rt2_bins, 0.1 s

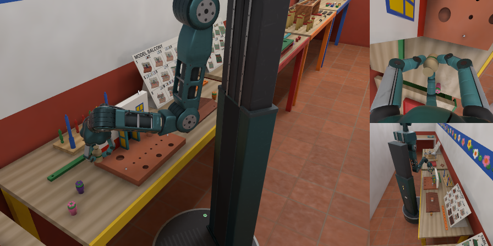R 411 -82 121, 7 -25 -97, -28 92 -26, 27, tips 0 -22 152, 19 11 152, -18 11 152. Base. Camera 424 821 774, -30 -79 -53, -94 35 0

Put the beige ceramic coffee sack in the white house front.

0 114 125 128 128 128 118 234 128 128 128 128 128 128 128 128 128 128 128 128
